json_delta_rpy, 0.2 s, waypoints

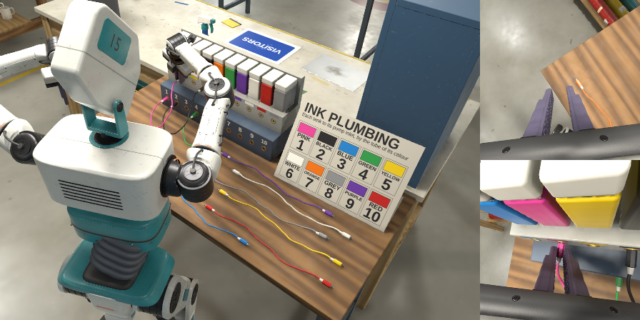R 684 39 159, 48 20 -86, -38 -84 -40, 13. L 373 327 210, 28 24 -93, 65 -76 0, 26. Base. Camera -668 -510 1071, 71 15 -69, 24 -97 3

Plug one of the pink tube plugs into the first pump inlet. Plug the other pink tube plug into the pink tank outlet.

{"right": {"position": {"x": 7.1, "y": -3.9, "z": 0.0}, "rotation": {"roll": -0.2, "pitch": -1.0, "yaw": -0.4}, "grip": 0.00}, "left": {"position": {"x": 1.2, "y": -0.2, "z": -0.5}, "rotation": {"roll": 0.0, "pitch": 0.1, "yaw": 0.0}}}
